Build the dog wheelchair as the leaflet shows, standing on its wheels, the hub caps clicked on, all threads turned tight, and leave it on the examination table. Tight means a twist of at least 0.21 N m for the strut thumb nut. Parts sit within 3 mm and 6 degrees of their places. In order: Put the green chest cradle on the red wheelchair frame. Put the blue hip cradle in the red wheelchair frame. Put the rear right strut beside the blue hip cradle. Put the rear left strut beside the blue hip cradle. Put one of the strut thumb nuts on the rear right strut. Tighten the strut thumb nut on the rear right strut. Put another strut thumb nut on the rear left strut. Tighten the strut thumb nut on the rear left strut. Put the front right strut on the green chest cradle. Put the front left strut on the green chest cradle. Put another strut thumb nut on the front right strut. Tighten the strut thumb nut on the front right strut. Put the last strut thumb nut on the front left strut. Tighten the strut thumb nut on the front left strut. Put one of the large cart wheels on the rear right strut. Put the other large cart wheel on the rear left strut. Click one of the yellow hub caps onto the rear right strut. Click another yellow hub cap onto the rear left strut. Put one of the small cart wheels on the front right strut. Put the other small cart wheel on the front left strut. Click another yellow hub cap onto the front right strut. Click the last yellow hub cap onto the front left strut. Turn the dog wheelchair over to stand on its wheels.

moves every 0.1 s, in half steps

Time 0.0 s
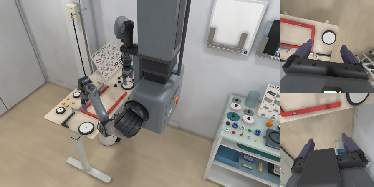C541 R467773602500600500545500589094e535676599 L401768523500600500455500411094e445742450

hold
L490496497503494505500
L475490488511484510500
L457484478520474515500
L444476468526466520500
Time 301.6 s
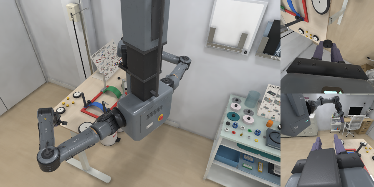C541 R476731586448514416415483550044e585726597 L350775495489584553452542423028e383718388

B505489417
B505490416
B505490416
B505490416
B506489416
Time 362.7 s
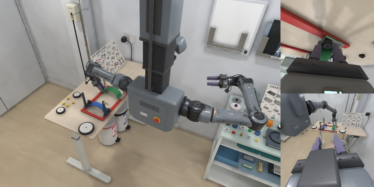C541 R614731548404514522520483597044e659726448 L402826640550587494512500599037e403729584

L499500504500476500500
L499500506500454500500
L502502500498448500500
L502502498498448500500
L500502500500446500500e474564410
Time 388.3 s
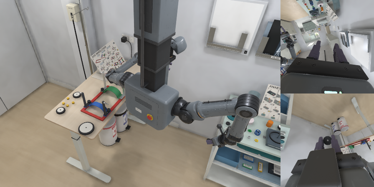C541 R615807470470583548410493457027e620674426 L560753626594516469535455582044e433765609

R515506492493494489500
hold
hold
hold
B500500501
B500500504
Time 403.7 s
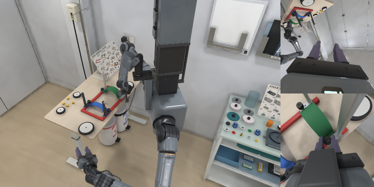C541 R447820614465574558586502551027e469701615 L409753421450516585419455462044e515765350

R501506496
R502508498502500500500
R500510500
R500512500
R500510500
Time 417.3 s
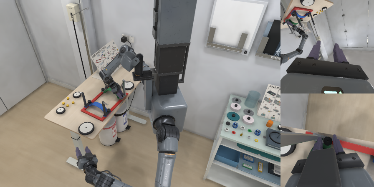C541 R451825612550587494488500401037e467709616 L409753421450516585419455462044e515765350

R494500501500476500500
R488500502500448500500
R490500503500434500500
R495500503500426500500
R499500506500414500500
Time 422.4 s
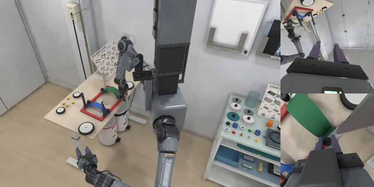C541 R446825613477587545589500546029e466692609 L409753421450516585419455462044e515766350

R500500500500532500500e479510491
R502500500500554500493
R502500500500562500504
R502500500500572500500e470516482
R502500500500580502500
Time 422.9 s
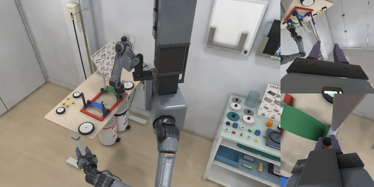C541 R447825614501587550600499499028e459696605 L409753421450516585419455462044e515766350

R502500498500586502500
R502500498500592500500
R502500498500596502500
R503500496502596502500
R501500496502590500500
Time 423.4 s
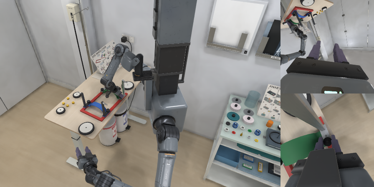C541 R449825613539587532564499423028e458702607 L409753421450516585419455462044e515766350

R499500496502584500500
R498500498502576502500
R498500498502568502510
R496500497502560500508
R496500497502550500500
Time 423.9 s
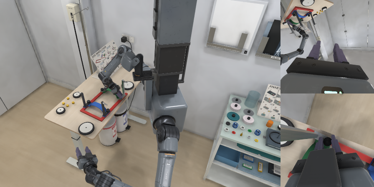C541 R449825612550586500501499400028e464708614 L409753421450516585419455462044e515766350

R496500499502530500500
hold
hold
hold
hold
hold
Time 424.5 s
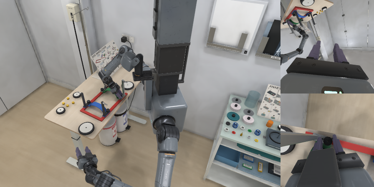C541 R449825612550586494488500401036e465710615 L409753421450516585419455462044e515766350

R494500501500476500500
R488500502500450500500
R490500503500434500500
R495498503500424500500
R499500506500414500500e481474475
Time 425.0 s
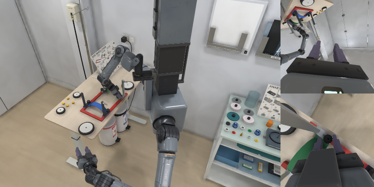C541 R447825612547586518535500406036e458705608 L409753421450516585419455462044e515766350

R497500506500406502500
R495500505500398500500
R495498507500394500500
R493498505500396500500
R494500503500402500487
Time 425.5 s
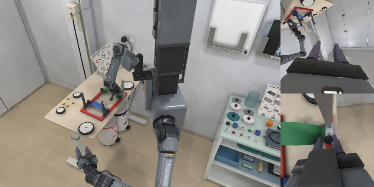C541 R446825613512587548597499476037e456697603 L409753421450516585419455462044e515765350

R492500501500412500500
R492500501500422502500
R492498501500430502500
R494498499500446500500
R498498500500488500500
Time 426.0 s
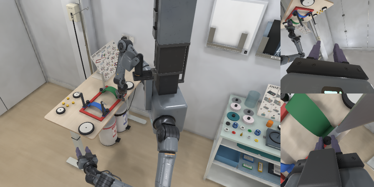C541 R445825613477587544589500545027e466692609 L409753421450516585419455462044e515765350

R500498500500530500496
R502500500500554498500e463516479
R502500500500562500500
R504500501500572500500
R504500501500580500500
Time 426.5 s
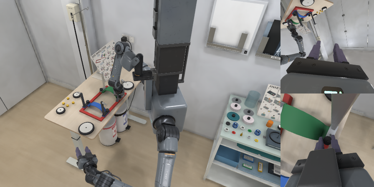C541 R445825614501587550600500499027e459696605 L409753421450516585419455462044e515765350

R506500499500586500500
R506500499502592500500
R506500499502594500500
R506500497500592500500
R505500497500588500500
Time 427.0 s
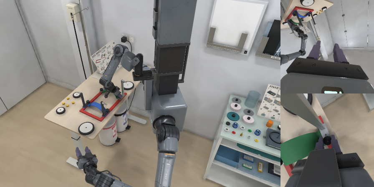C541 R447825613539587531564499423027e457703606 L409753421450516585419455462044e515765350

R503500496502582500500
R503498496502574500500
R502498498500566500510
R500498498500558500500
R500498498502548500500
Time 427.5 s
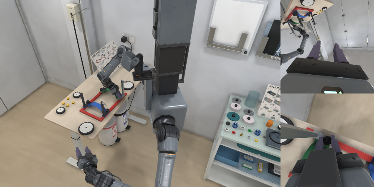C541 R447825612550587500500499400031e463709613 L409753421450516585419455462044e515765350

R500500500502528500500
R500502500500510500500
hold
hold
hold
hold
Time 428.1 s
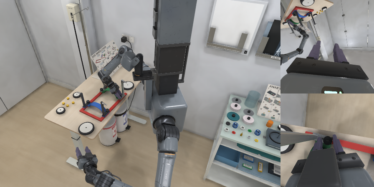C541 R447825612549587494487500401037e465710615 L409753421450516585419455462044e515765350

R500500502500474500500
R499500504500448500500
R500500502500434500500
R499500504500424500500e476478472
R497500506500414500500
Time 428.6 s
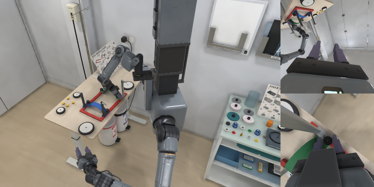C541 R447825613545587521543500410037e459706609 L409753421450516585419455462044e515765350

R497500506500406500500
R495498505500398500500
R495498503500394500500
R494500501500396500500
R494500501500402500487
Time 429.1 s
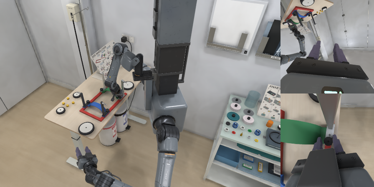C541 R446825613508587549599499486037e456697603 L409753421450516585419455462044e515765350

R494500501500412502500
R494500499500422502500
R496500499500432500500
R498500500500446500500
R496498499500486500500
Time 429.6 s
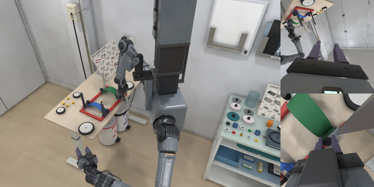C541 R445825613477587544589500546029e466692609 L409753421450516585419455462044e515765350

R500500502500530500500
R500500502500554500493
R500500502500564500504
R502500500500572500500
R502500500502580500500
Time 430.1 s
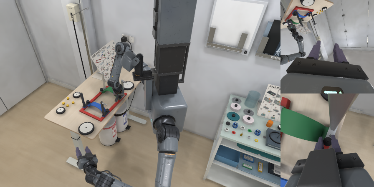C541 R446825614504587549600500492028e460697606 L409753421450516585419455462044e515765350

R502500500502588500500
R502500498500594500500
R502500498500594500500
R501500496502594500500
R501500496502592500500
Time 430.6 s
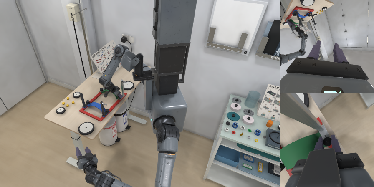C541 R447825613541586528558499418028e457703607 L409753421450516585419455462044e515766350

R501500496502584502500
R499500496502576502500
R499498496502568500510
R498498498502560500508
R498498498502552500500
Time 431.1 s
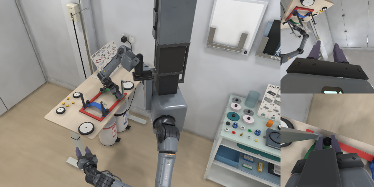C541 R447825612550587498497499400029e463709613 L409753421450516585419455462044e515765350

R498498500502532500500e511506510
R498500500
hold
hold
hold
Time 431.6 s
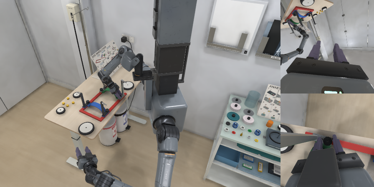C541 R447825612549587494488500401036e464710614 L409753421450516585419455462044e515765350

hold
hold
R494500501500476500500
R487500504500450500500
R488500502500434500500
R495500503500424500500
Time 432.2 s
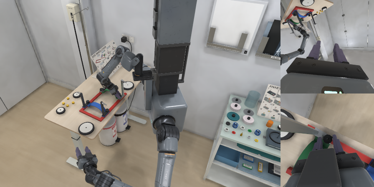C541 R445825612549587510520500402036e458707609 L409753421450516585419455462044e515765350

R499500506500414500500
R497498506500406500500
R495498505500398500500
R493500505500394500500
R493500505500396500500
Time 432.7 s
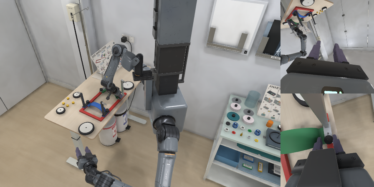C541 R444825613522587545591499458037e454698601 L409753421450516585419455462044e515765350

R492500503500402502487
R492498501500412502500
R492498501500422500500
R492498501500430500500
R494498499500446500500
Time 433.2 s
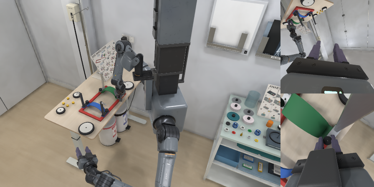C541 R443825613482587546593500537028e462692606 L409753421450516585419455462044e515765350

R496498499502488500500
R500500500500530500494
R500500500500554500500
R502500500500564500500
R502500500500572500500
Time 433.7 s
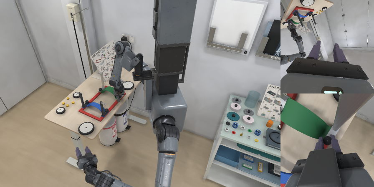C541 R443825614494587549599500513028e459695604 L409753421450516585419455462044e515765350

R504500501500580500500
R506500501502588502500
R506500499502592502500
R506500499502594500500
R506500497502594500500
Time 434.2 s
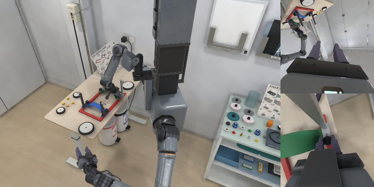C541 R444825613532587538577499436027e455701604 L409753421450516585419455462044e515765350

R505500497502590500500
R505500497500584500500
R503500496502574500500
R502500498502564500510
R502500498500558500500
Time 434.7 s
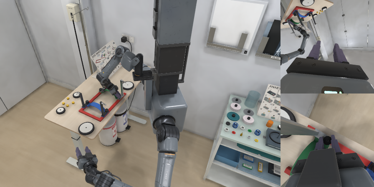C541 R445825612549587505512499401027e460708610 L409753421450516585419455462044e515765350

R500500498500550500500
R500500500502528500500
R500500500
R500500498500502500500
hold
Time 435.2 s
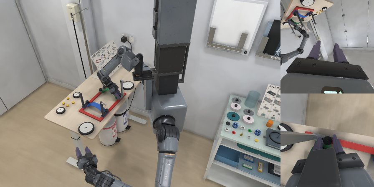C541 R445825612549587494487500401037e463710614 L409753421450516585419455462044e515765350

hold
hold
hold
R500500502500474500500
R500500502500448500500
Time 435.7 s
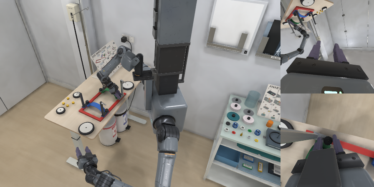C541 R445825612550587500501500400037e462709612 L409753421450516585419455462044e515765350

R498500502500434500500
R499500504500424500500
R499500506500414500500e482474473
R497500506500406500500
R495500505500398500500
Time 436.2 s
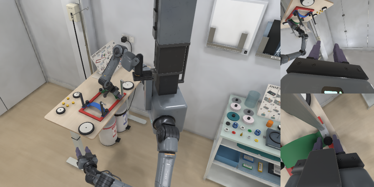C541 R445825613534587536573500432037e455702605 L409753421450516585419455462044e515766350

R495498505500394500500
R495500503500396500500
R494500501500402500487
R494500499500412502500
R494498499500420502500
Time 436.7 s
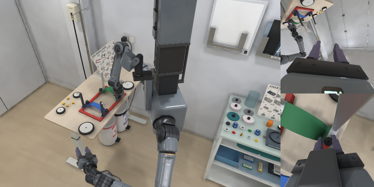C541 R444825613491587549598500518028e458695604 L409753421450516585419455462044e515766350

R496500499500430500500
R494498499502446500500
R498498502500490500500
R500500502500532500494
R502500502500554500500
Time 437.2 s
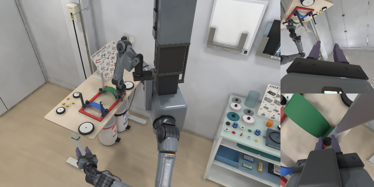C541 R443825613485587547595500531028e463693607 L409753421450516585419455462044e515766350

R502500502500562500500
R502500500500570500500
R502500500502580500500
R502500500502588500500
R504500499500592500500
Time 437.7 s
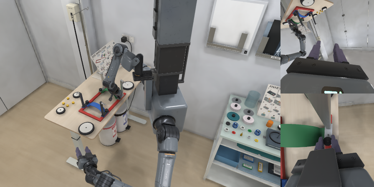C541 R444825613521587545591499459027e456699604 L409753421450516585419455462044e515766350

R504500499500594502500
R502500498502594500500
R502500498502590500500
R503500496502584500500
R501500496502576500500
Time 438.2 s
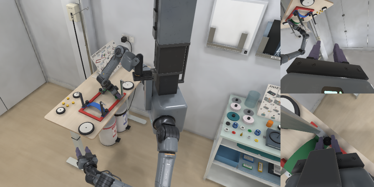C541 R445825612548587515531499405027e458706608 L409753421450516585419455462044e515766350

R500500498502568500510
R500500498502560500500
R500500498502550500500
R500500500502530500500
R500500500
